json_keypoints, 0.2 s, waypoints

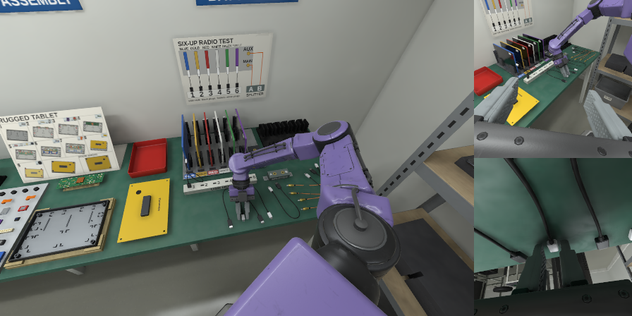R 357 -311 818, -46 34 -82, -59 -81 0, 23. L 383 217 1187, 13 -95 -29, -98 -8 -18, 94. Base. Head -42 47. Camera 109 -54 1535, 50 -46 -73, -67 -74 0
{"right": {"points": [412.2, -352.0, 916.1, 369.6, -293.5, 818.0, 344.2, -328.1, 817.8]}, "left": {"points": [368.0, 330.5, 1222.2, 327.2, 212.4, 1176.8, 439.1, 221.1, 1196.9]}, "base": [0.0, 0.0, 0.000], "head": [-0.738, 0.819]}

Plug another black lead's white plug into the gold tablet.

{"right": {"points": [411.4, -351.4, 915.1, 368.5, -293.4, 816.8, 343.2, -327.8, 816.8]}, "base": [-0.2, 0.0, 0.001]}
